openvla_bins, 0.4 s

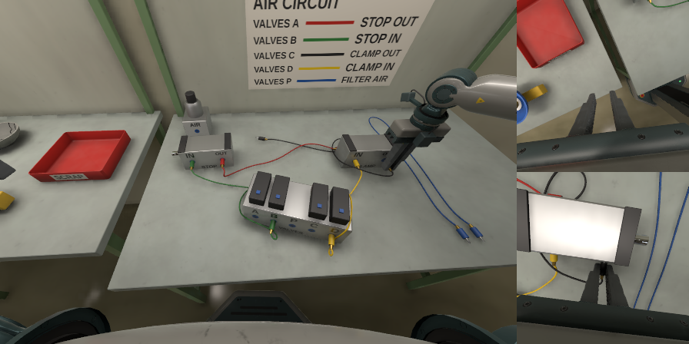R 426 -21 628, 0 64 77, 100 -3 3, 13. L -472 -7 343, 0 64 77, 97 20 -16, 29. Base. Camera 1319, 0 -63 -77

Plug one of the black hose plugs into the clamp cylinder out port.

128 124 131 128 128 128 0 128 128 128 128 128 128 59 128 128 128
